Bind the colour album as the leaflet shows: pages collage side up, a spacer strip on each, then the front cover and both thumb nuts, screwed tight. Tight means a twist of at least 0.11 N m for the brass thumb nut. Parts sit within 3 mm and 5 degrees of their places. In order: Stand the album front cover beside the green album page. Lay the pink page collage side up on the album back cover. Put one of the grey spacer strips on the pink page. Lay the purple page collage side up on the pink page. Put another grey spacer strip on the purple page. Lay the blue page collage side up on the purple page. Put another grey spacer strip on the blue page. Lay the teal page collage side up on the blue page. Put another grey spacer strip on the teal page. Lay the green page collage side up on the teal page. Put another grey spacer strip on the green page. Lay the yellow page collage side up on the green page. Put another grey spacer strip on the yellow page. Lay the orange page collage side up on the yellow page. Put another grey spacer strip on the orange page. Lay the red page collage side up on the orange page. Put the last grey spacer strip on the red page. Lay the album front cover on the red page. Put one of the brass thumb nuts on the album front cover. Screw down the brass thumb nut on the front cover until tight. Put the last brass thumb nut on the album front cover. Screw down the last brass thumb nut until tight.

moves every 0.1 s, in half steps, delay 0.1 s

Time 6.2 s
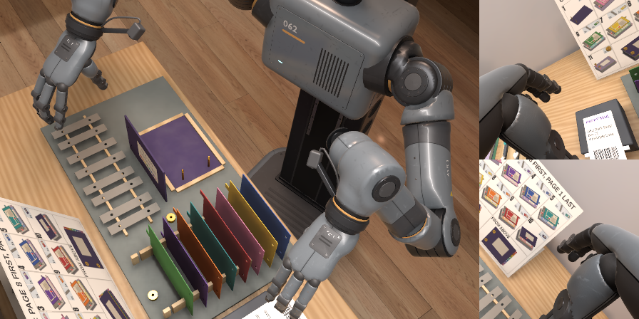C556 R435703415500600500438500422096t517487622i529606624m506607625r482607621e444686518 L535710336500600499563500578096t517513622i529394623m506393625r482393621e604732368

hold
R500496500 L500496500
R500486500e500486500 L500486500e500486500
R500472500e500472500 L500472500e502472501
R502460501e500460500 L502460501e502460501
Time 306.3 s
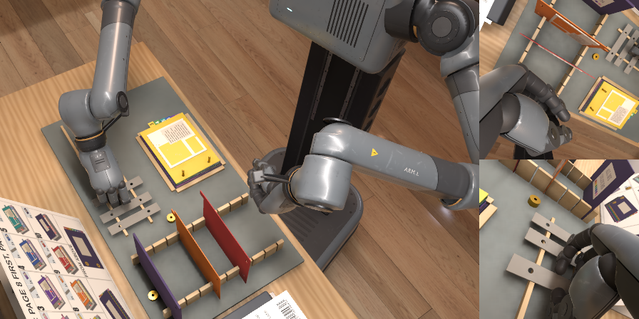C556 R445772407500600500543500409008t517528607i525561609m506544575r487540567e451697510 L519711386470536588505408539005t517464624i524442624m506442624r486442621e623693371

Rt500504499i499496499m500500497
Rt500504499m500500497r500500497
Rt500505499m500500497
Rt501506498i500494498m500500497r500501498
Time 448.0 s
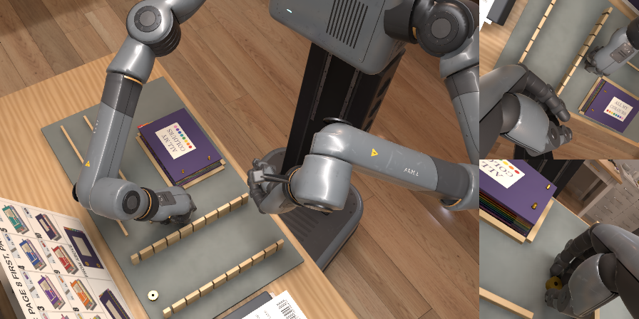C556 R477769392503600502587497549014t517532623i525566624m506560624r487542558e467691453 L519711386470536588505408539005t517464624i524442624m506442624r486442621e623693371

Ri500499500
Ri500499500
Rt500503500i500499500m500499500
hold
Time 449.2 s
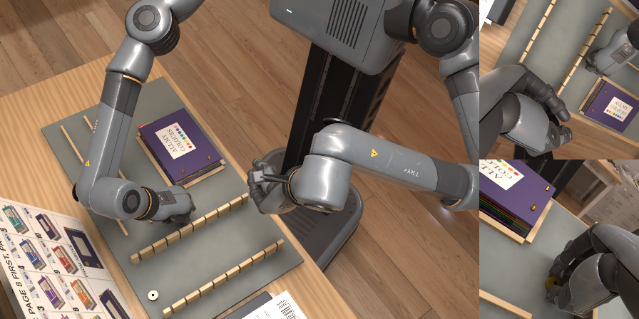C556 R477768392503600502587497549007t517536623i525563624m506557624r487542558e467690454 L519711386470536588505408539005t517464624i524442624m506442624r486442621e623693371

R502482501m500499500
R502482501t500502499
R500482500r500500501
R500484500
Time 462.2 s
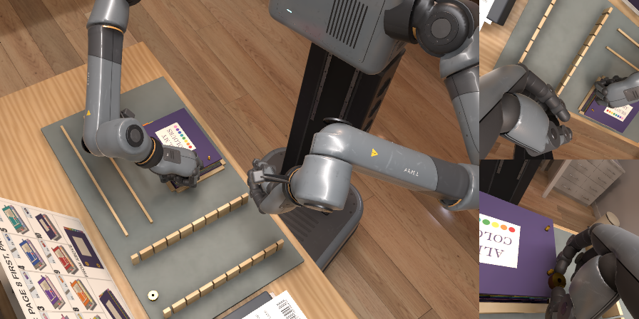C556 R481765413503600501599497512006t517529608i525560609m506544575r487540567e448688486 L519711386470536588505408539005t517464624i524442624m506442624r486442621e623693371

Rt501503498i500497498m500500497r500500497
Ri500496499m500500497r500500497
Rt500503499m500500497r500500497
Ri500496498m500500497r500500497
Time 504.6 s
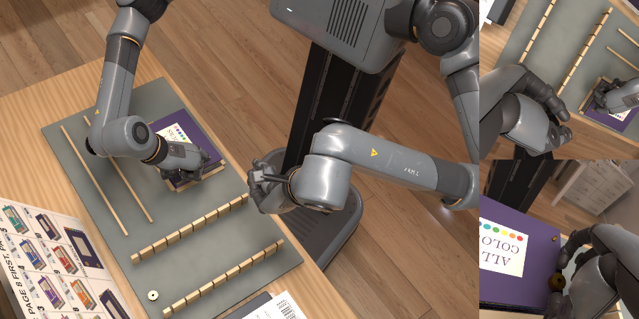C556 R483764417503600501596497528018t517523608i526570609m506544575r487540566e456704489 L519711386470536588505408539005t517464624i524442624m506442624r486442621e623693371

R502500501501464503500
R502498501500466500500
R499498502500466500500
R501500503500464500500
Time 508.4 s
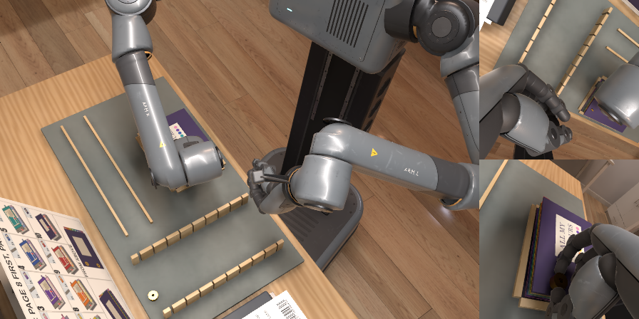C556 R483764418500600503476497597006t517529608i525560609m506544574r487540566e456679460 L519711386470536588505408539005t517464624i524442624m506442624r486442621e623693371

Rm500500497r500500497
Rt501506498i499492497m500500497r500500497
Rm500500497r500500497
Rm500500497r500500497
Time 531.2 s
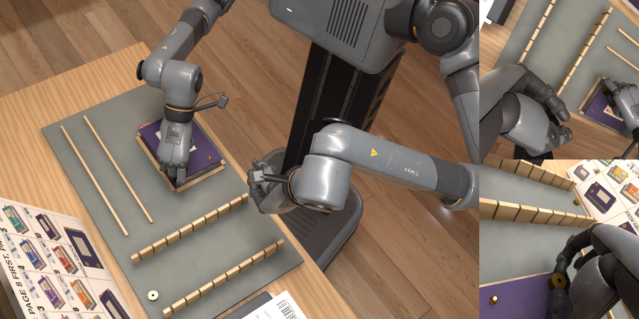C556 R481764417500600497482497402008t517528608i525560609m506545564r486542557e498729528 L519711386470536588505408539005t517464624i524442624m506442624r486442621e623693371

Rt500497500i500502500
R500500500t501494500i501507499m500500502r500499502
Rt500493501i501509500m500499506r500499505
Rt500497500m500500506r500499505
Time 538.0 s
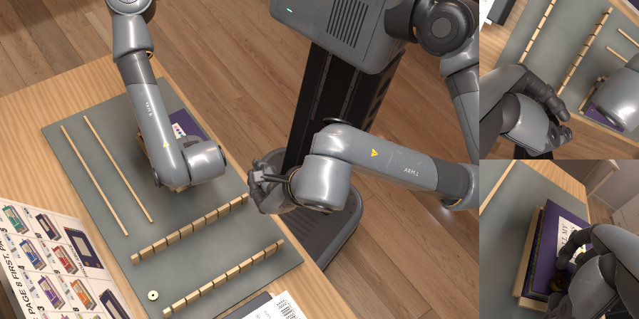C556 R483764418499600503471497596018t517522608i526570609m506544575r487540567e456678460 L519711386470536588505408539005t517464624i524442624m506442624r486442621e623693371

Rt500503500i500497500
Rt500505500i500495500
Ri500495500
Rt500503500i500495500
Ri500495500
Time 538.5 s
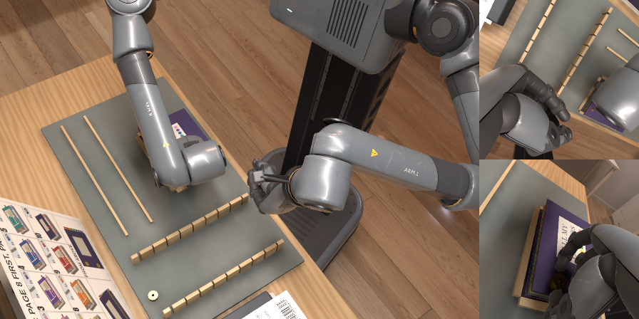C556 R483764418499600503471497596012t517526608i526565609m506544575r487540567e456678460 L519711386470536588505408539005t517464624i524442624m506442624r486442621e623693371

Rt500502500i500495500
Rt500503500i500494500
Rt500499499i500499499
Rt500501498i500498498m500500499r500500499
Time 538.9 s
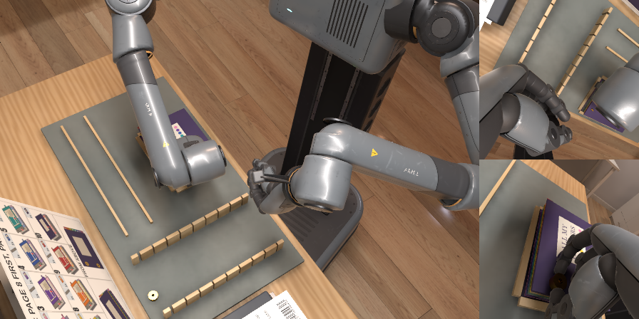C556 R483764418499600503471497596008t517527607i525560609m506544575r487540567e456678460 L519711386470536588505408539005t517464624i524442624m506442624r486442621e623693371

Rt501504498i500495497m500500497r500500497
Rt501507498i500494497
Rm500500497r500500497
Rt501507498i500493497m500500497r500500497
Rt501504499i500495498m500500497r500500497
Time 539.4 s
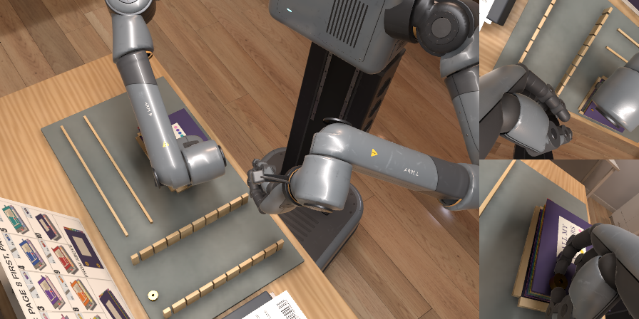C556 R483764418499600503471497596006t517529607i525560609m506544571r487540562e456678460 L519711386470536588505408539005t517464624i524442624m506442624r486442621e623693371

Rt501502500i500496499m500500497r500500497
Rt501502499m500500497
Rm500500497r500501498
hold
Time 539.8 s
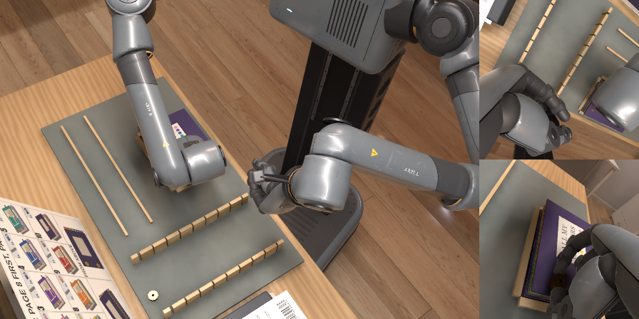C556 R483764418499600503471497596007t517529608i525560609m506544566r487541559e456678460 L519711386470536588505408539005t517464624i524442624m506442624r486442621e623693371

hold
R500500500500506500500
R501500498500514500500
R501500498500524500500
R500500500500532500500
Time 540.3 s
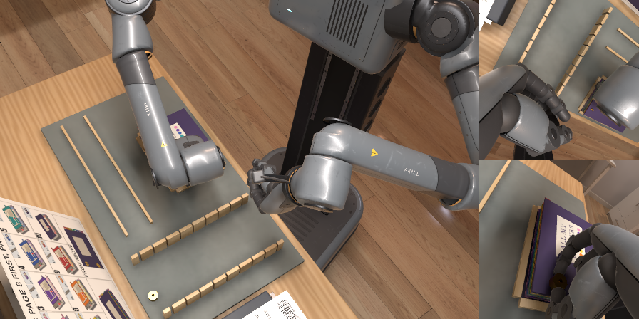C556 R483764418499600503478497597007t517529608i525560610m506544566r487541559e456679460 L519711386470536588505408539005t517464624i524442624m506442624r486442621e623693371

R502500501500536500500
R501500498500536500500t500503499
R500500500500534500500r500501500
R500500500500534500500i500495497
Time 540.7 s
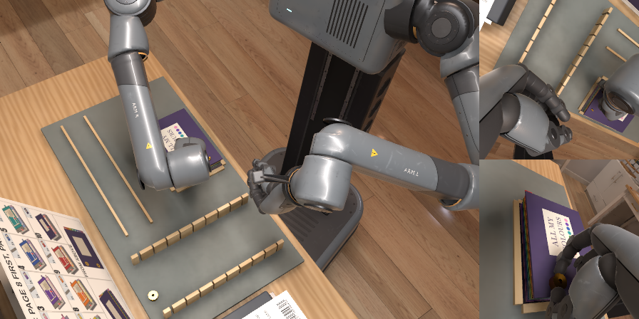C556 R483764418500600503501497600006t517529608i525560610m506544566r487541559e456681462 L519711386470536588505408539005t517464624i524442624m506442624r486442621e623693371

R502500501500534500500
R502500501500534500500
R501500498498534499500i500496498
R501500498498534499500
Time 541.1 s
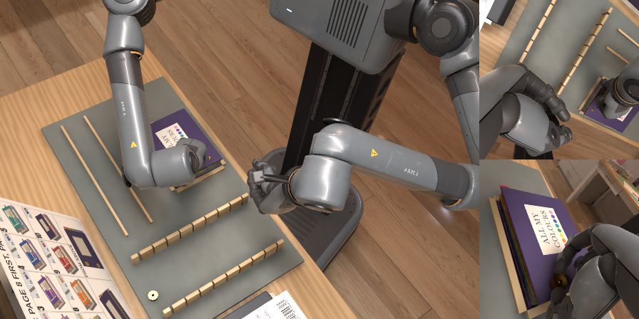C556 R483764418501600503529497596006t517529608i525559609m506544566r487542559e454684466 L519711386470536588505408539005t517464624i524442624m506442624r486442621e623693371

R501500498500536500500t502502499
R499500497500536500500m500500501
R498500499500534500500t501502499
R498500499500534500500
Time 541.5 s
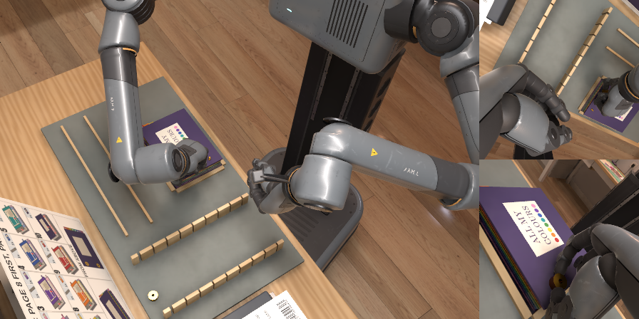C556 R483764417501600503553497585007t517529608i525560609m506544566r487542559e453686470 L519711386470536588505408539005t517464624i524442624m506442624r486442621e623693371

R498500499500534500500
R498500499500534500500t501503499
R498500499500534500500m500500499
R498500499500534500500i500495497r500500499
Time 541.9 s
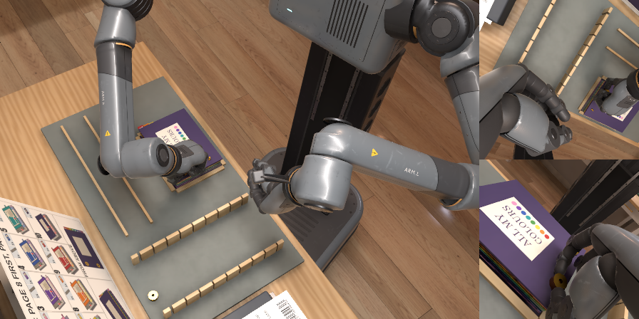C556 R483764417502600502573497568007t517529608i525560609m506544567r487542559e451687475 L519711386470536588505408539005t517464624i524442624m506442624r486442621e623693371

R499500497498534499500t501504499i499494497m500501498
R498500499498536499500t501505498i499493496m500501498r500500499
R498500499500536500500r500501499
R498500499500534500500t501506498i499492496m500500499
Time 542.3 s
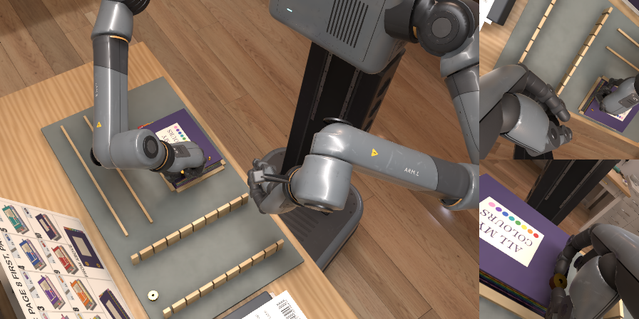C556 R483764417503600501587497549007t517529608i525560609m506545565r487542558e450688480 L519711386470536588505408539005t517464624i524442624m506442624r486442621e623693371

R499500497500534500500
R499500497500534500500t502506498r500500499
R499500497498534499500
R498500499498534499500
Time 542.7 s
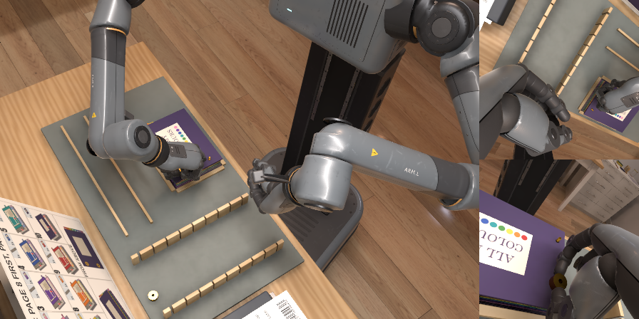C556 R483764417503600501597497525007t517529608i525559609m506545564r486543557e448689486 L519711386470536588505408539005t517464624i524442624m506442624r486442621e623693371

R498500499500534500500t501505498i499494496
R498500499500534500500
R498500499500534500500
R498500499500534500500t501503499i500495498
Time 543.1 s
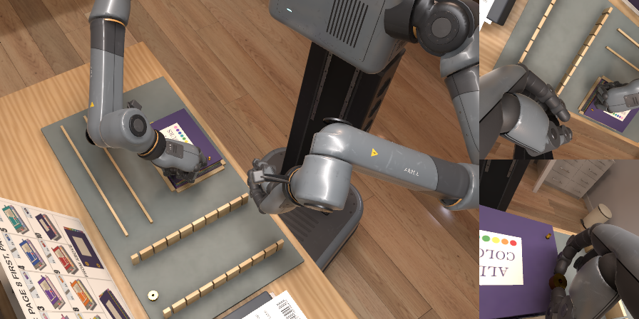C556 R483764417503600500600497496007t517529607i525559609m506545564r486543556e447689494 L519711386470536588505408539005t517464624i524442624m506442624r486442621e623693371

R498500499500534500500t501502499i500496498m500500501r500499501
R498500499500536500500r500499502
R498500499500536500500m500499502
R498500499500534500500r500500502
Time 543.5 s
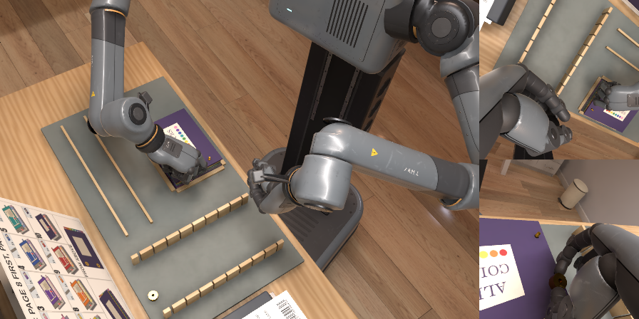C556 R482764417503600500596497473007t518529607i525560609m506545565r487542557e446688499 L519711386470536588505408539005t517464624i524442624m506442624r486442621e623693371

R499500502500534500500
R499500502498534499500
R497500501498534499500
R498500499500534500500m500500501
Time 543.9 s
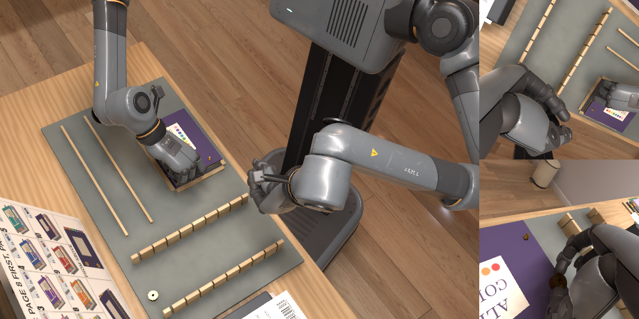C556 R482764417503600499585497447006t518529607i525560609m506544566r487542559e446686507 L519711386470536588505408539005t517464624i524442624m506442624r486442621e623693371

R498500499500534500500
R500500500500534500500
R500500500500534500500
R498500499500534500500
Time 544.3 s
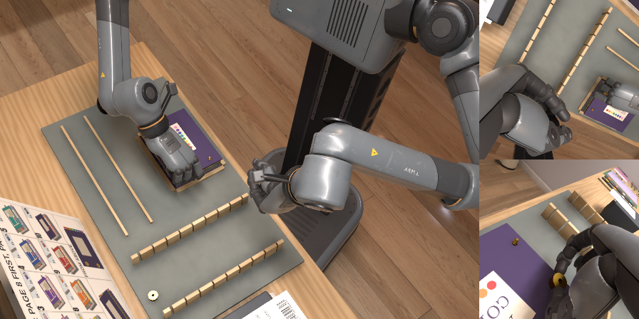C556 R482764416502600498568497427006t518529607i525560609m506544567r487542559e445683511 L519711386470536588505408539005t517464624i524442624m506442624r486442621e623693371

R497500501500534500500
R497500501500536500500
R497500501500536500500
R497498501500532500500t500503499i499495498m500500499
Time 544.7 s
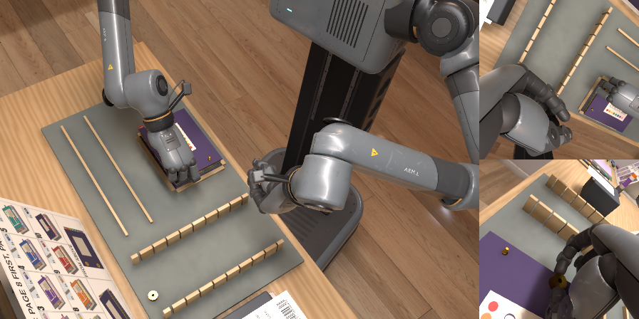C556 R482764417502600498549497413006t518529607i525560609m506544567r487542559e444680512 L519711386470536588505408539005t517464624i524442624m506442624r486442621e623693371

R499500502500526500500t500504499i499494497m500501498r500500499
R500500500500518500500r500500498
R512500495500512500500m500500498e511534513
R515498494500510500500t501502499i500496498m500500499e535586543
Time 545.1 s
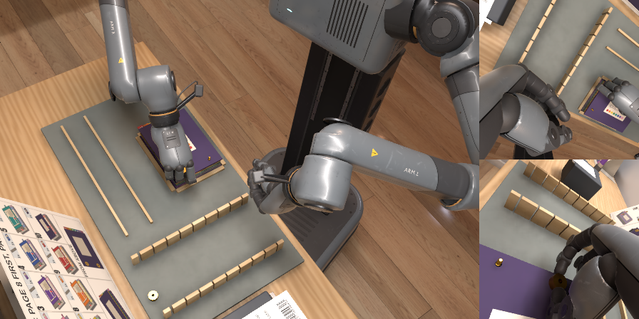C556 R482764416501600497531497405007t517529608i525559609m506545565r487542558e445680514 L519711386470536588505408539005t517464624i524442624m506442624r486442621e623693371

R505498498501516498500t502503499m500500501r500500501e564622566
R497500501500526500500t503504498m500500501e594642569
R497500501500532500500t503506497i500496498m500500499r500501500e613636557
R497500501502530501500e600602534
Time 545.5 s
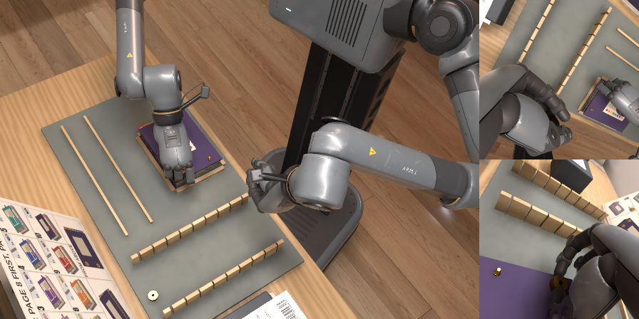C556 R482764417501600497516496401007t517528608i525558608m506545565r487542558e462707527 L519711386470536588505408539005t517464624i524442624m506442624r486442621e623693371

R496500502502520501500t501507497i499494497r500500499e572564515
R497500501502510501500r500500499e537532507
Rt501505498i500495498
Rt501503499i500497499
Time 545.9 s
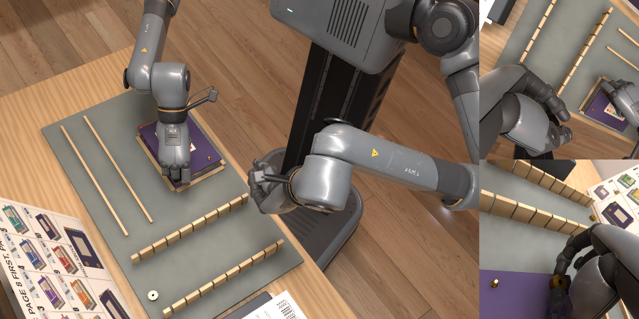C556 R481764417500600497504497400006t517529608i525558608m506545564r486543557e472715529 L519711386470536588505408539005t517464624i524442624m506442624r486442621e623693371

Rm500500501r500499501
R498502499500500500500m500500502
Rt500502499i500498499m500500501
R500500500t500501500i500499500m500500499r500501499e509506500
Rt500499500i500501500e513510501
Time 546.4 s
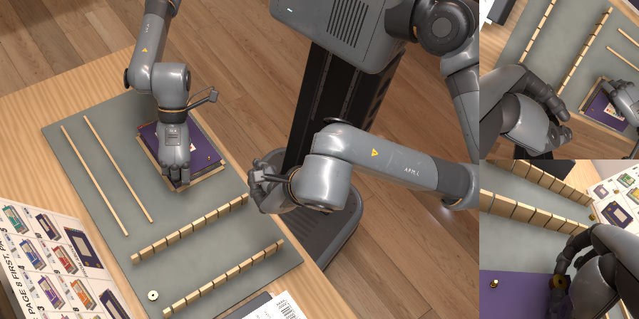C556 R481764417500600497504497400007t518529608i525559609m506545565r487542558e473716529 L519711386470536588505408539005t517464624i524442624m506442624r486442621e623693371

Rt500498500i500502500
Rt500498500i500502500
Rt500497500i500503500
Rt500494500i501508500m500499503r500499503
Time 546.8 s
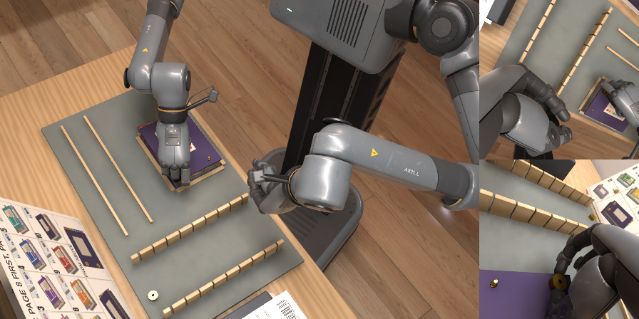C556 R481764417500600497504497400010t517527608i525561609m506545564r486543557e474716530 L519711386470536588505408539005t517464624i524442624m506442624r486442621e623693371

Ri501509500m500500506r500499505
Rt500498499m500500506r500499505
Rm500500506r500499505
Rm500500505r500499504
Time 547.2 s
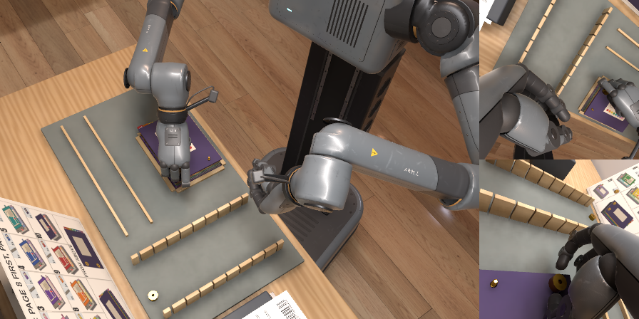C556 R481764417500600497504497400019t517521608i526570609m506544569r487542561e474716529 L519711386470536588505408539005t517464624i524442624m506442624r486442621e623693371

R500500500500498500500t500501500m500500504r500499504e507506499
R500500500500492500500e513510498
R500500500500482500500e512510495
R501500498500474500500e505508491
